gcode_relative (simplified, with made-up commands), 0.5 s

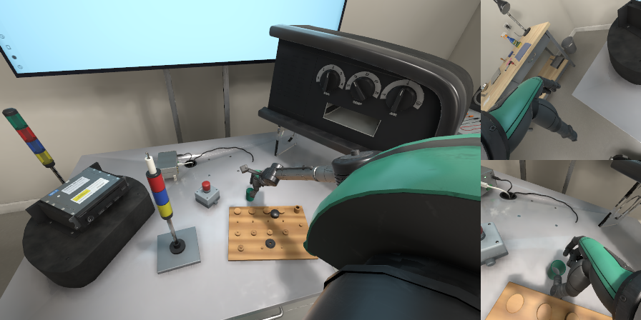R 517 -526 815, 21 23 -95, 72 -69 -1, 29, tips 16 17 107, 16 77 108, 6 43 74, -10 40 66, -22 39 60. L 449 280 1018, -1 0 -100, -82 -57 1, 96, tips 15 12 123, 21 -106 124, 4 -106 125, -13 -107 122, -28 -104 102. Base. Head -42 38. Camera 67 -58 1486, 58 -53 -62, -67 -74 0

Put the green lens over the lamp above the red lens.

T1 G91 G1 X0.8 Y1.7 Z-15.6 A0.0 B0.0 C0.0 S28.1
T1 M100 (thumb) 0.3 1.6 0.2
T1 M100 (index) 0.5 -1.7 0.0
